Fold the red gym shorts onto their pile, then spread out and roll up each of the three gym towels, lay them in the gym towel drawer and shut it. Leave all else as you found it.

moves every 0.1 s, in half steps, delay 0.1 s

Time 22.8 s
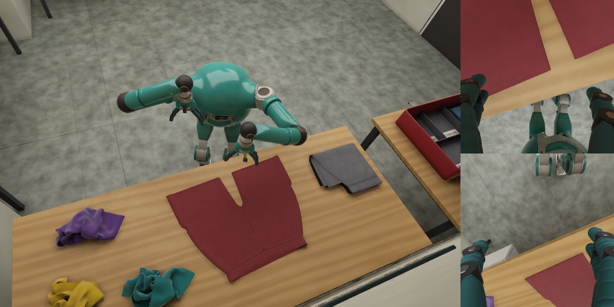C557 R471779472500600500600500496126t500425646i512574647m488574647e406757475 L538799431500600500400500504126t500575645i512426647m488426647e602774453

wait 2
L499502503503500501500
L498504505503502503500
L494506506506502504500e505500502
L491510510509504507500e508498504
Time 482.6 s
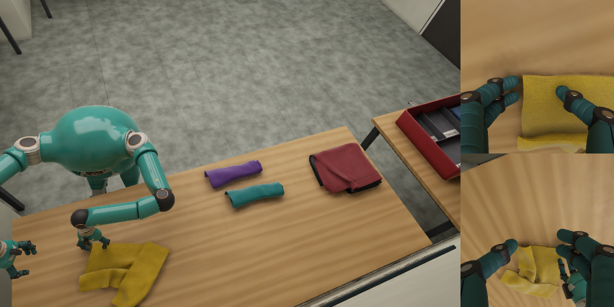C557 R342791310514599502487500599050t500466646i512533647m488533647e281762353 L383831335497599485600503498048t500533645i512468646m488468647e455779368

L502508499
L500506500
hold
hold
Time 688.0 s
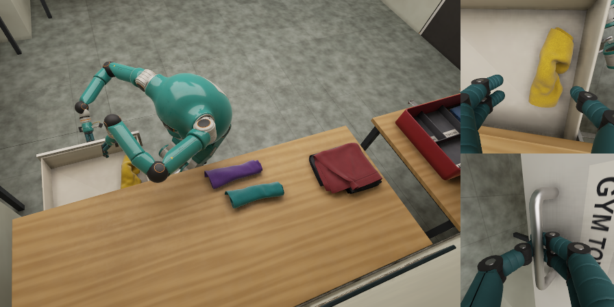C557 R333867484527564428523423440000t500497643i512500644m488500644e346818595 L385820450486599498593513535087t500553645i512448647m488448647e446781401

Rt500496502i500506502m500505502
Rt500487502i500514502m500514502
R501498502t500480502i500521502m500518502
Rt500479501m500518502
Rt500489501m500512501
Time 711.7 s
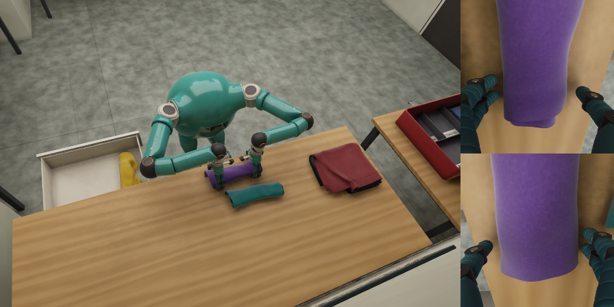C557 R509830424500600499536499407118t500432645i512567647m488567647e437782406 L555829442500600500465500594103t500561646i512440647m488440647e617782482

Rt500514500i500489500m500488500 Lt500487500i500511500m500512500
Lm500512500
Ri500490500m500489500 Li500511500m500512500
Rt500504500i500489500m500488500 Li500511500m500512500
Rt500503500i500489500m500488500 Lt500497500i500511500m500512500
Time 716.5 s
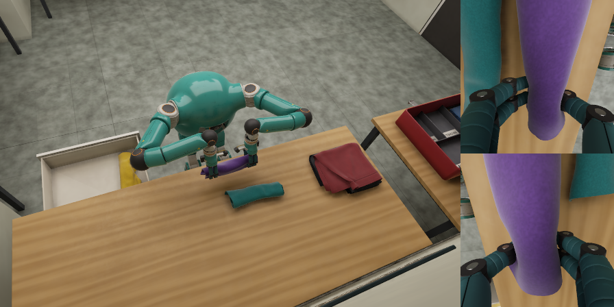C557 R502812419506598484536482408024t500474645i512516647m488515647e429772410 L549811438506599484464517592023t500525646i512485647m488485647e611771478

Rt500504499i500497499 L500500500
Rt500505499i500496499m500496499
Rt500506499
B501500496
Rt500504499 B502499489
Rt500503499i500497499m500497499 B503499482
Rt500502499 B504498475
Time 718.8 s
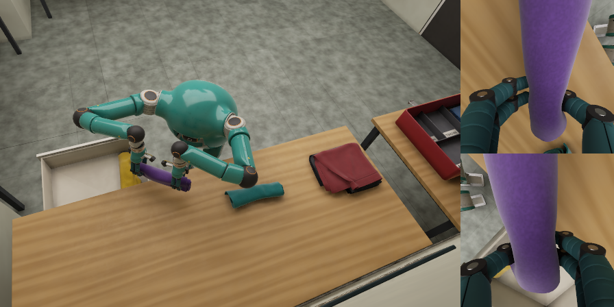C557 R415812421493598484464482408025t500474646i512516647m488515647e355772464 L462812403494599484536517592023t500525646i512485647m488486647e535771391

B514494417
B514494418
B514495420
B514495423
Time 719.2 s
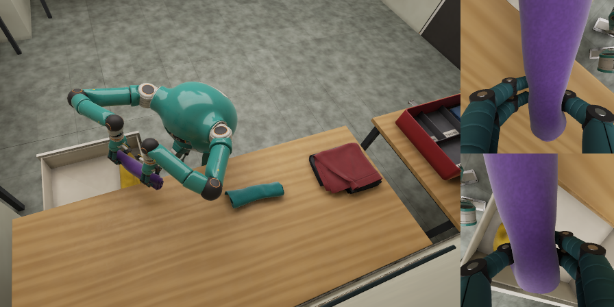C557 R389812437489598486442482420025t500474646i512516647m488515647e342772493 L430811408490599486558517580023t500525646i512485647m488486647e498771377

B513495427
B512495430
B512495434
B511496439
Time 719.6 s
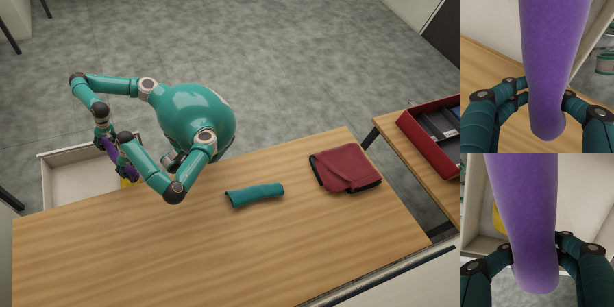C557 R370812455487598489426482435025t500474646i512516647m488515647e336772521 L403812418488599489574517565023t500525646i512485647m488486647e462771373

B510496444
B509497449
Rm500499500 B508497456
B507498462
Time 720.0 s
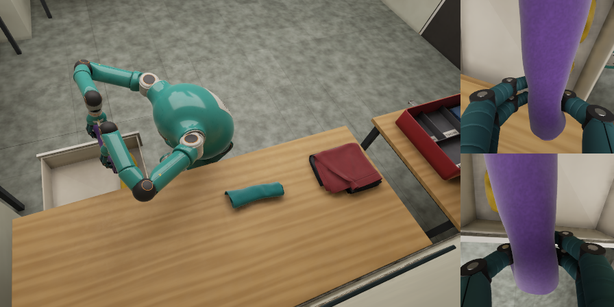C557 R358812472485598491416482449025t500474646i512516647m488515647e336772543 L384811430486599491584517551023t500525646i512485647m488486647e434771375

B506498468
B504498474
Rt500502499 B503499482
B502500489
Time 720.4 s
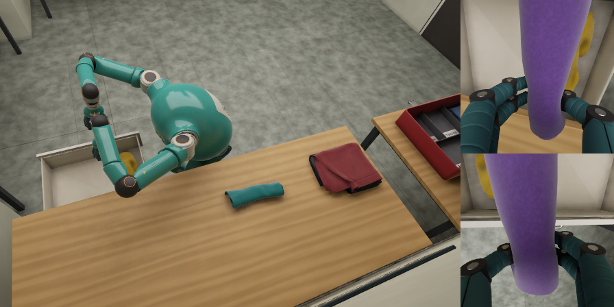C557 R353812483484598493411483458025t500474646i512516647m488516647e338772556 L375812438485599492589517542023t500525646i512485647m488486647e419771379

hold
hold
hold
hold
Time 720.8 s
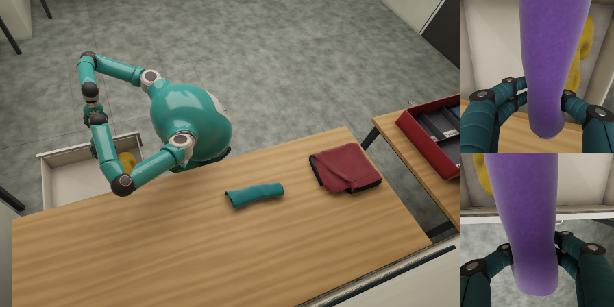C557 R352812485484598493410483459025t500474646i512516647m488516647e339772558 L373811440485599493590517540023t500525646i512485647m488486647e416771379

hold
R487500481 L486500479
R472502463500502500500 L473502461500502500500
R467504455 L466504453
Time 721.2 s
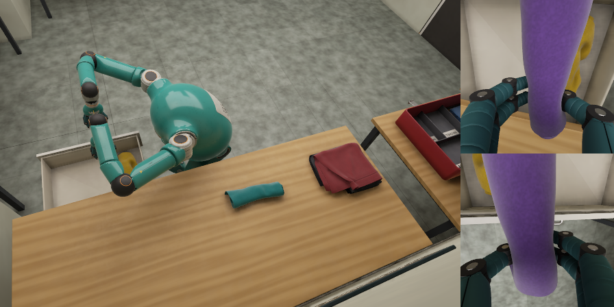C557 R351812484484598493410482460025t500474646i512516647m488516647e338772557 L372811438485599493590517540023t500525646i512485647m488486647e417771379

R467502457500502500500 L465504455500502500500
R467502457 L465502455
R467502457 L465502455499502503500
R467502457498502501500 L465502455
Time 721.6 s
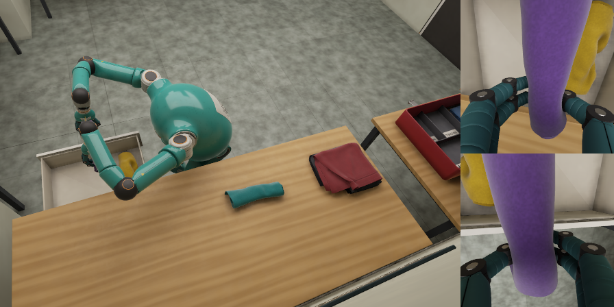C557 R344813474484599494410483461025t500474646i512516647m488516647e337773548 L364812428485599493590517539023t500525646i512485647m488486647e419774376

R467502457 L465502455500502500500
R467502457501502502500 L467502455500504500500
R467502457501502502500 L465504455
R467508463500502500500 L462508460
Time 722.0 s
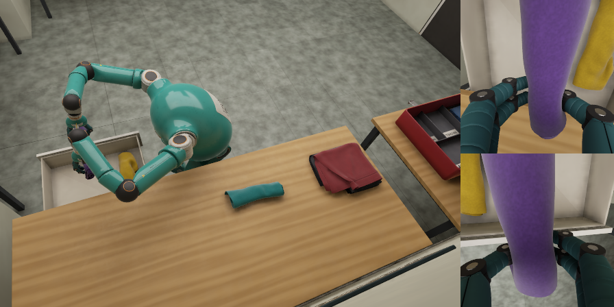C557 R336813465484599494409483462025t500474646i512516647m488516647e337774540 L357813418485599494591517537023t500525646i512485647m488486647e420776375

R463514469 L461514469
R460518472499502498500e502504476 L460518472500502500500e489504510
R460518472 L460518472
R462518471 L460516472500502500500
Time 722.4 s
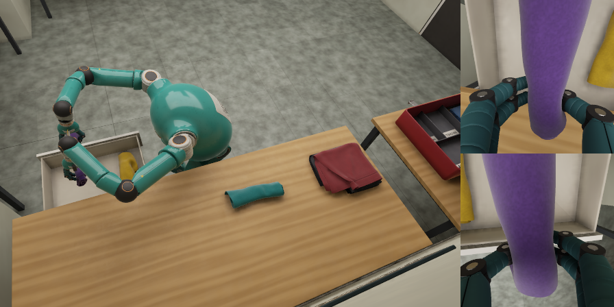C557 R328816457485599494408484463025t500474646i512516647m488516647e338775533 L348816411485599494592516537023t500525646i512485647m488486647e418777376

R460518472500500500500 L460518472499500498500
R460518472 L460518472501500497500
R460518472500502500500 L459518470
R463518473499502498500 L459518470500502500500
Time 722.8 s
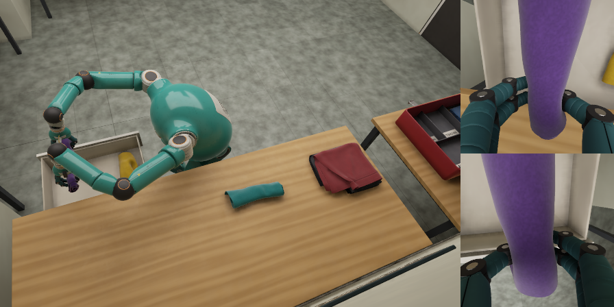C557 R320820451486599495408485463025t500474646i512516647m488516647e339778526 L339819405486599495592515536023t500525646i512485647m488486647e414779379

R465516474 L463518473
R477510485500500500500 L477510485
R492504495 L492504495
hold
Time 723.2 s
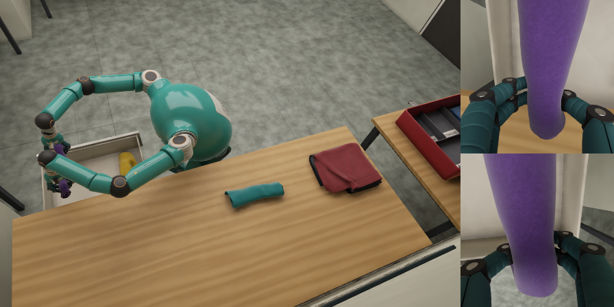C557 R313823446487599495408486464025t500474646i512516647m488516647e340779519 L332823399487599495592514536023t500525646i512485647m488486647e410781382

hold
hold
hold
R500516500 L498516501501500497500
R498534501501500497500 L496534501501500496500
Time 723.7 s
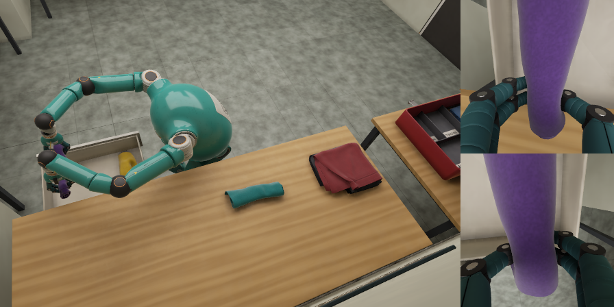C557 R313823446487599495408486464025t500474646i512516647m488516647e340779519 L332823399486599495592515536023t500525646i512485647m488486647e410781382

R496544499502500495500 L496542499501500496500
R497542499 L496540499501500497500
R498540501501500497500e499514498 L497540499503500497500e494512502
R496540501501500497500 L496540499502500495500
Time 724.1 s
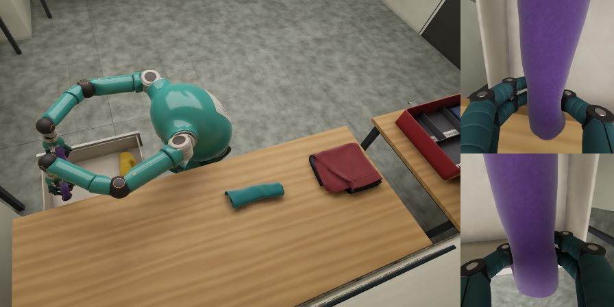C557 R312832446489599496408488464025t500474646i512516647m488516647e340784519 L331831399489599496593512536023t500525646i512485647m488486647e409785383

R497540499501500496500 L496538499
R498542501 L496542499501500497500
R498540501501500497500 L496540499501500497500
R498540501501500497500 L496540499501500496500
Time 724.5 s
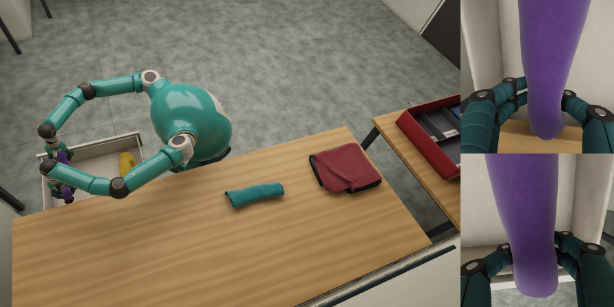C557 R312841446491600497407491464025t500474646i512516647m488516647e340788519 L330840399492600497593509536023t500525646i512485647m488486647e407789384

R497538499501500496500 L499540498501500496500
R497538499502500495500 L500538500502500495500
R499538498502500495500 L500538500
R500538500 L500538500501500497500
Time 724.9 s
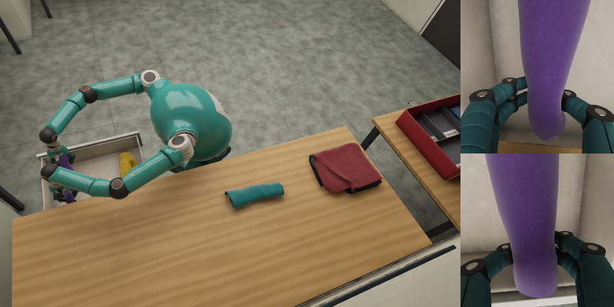C557 R311849446494600498407494463025t500474646i512516647m488516647e340793517 L330848399496600498593505536023t500525646i512485647m488486647e406793386

R500538500501502497500 L500538500501500496500
R501536502502502495500 L502536499502500495500
R505536502502500495500 L507536502502500495500
R511532502501500496500 L512532504
